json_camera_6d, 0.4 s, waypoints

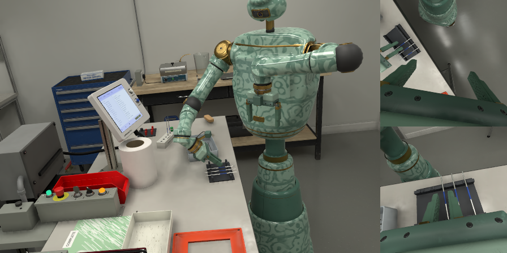R 128 160 1507, 78 56 26, 5 36 -93, 19. L 286 -21 1315, 11 92 37, 74 18 -65, 110. Base. Camera 769, -11 -92 -37
{"right": {"position": [0.128, 0.160, 1.507], "rotation": [0.620, -0.742, -0.256, 0.052, 0.364, -0.930], "gripper": 0.019}, "left": {"position": [0.286, -0.021, 1.315], "rotation": [0.668, -0.344, 0.659, 0.736, 0.177, -0.654], "gripper": 0.110}, "base": [0.000, 0.000, 0.000]}

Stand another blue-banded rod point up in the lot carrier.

{"right": {"position": [0.129, 0.186, 1.517], "rotation": [0.621, -0.743, -0.250, 0.060, 0.363, -0.930], "gripper": 0.019}, "left": {"position": [0.286, -0.021, 1.315], "rotation": [0.668, -0.344, 0.660, 0.736, 0.176, -0.654], "gripper": 0.110}, "base": [0.000, 0.000, 0.000]}
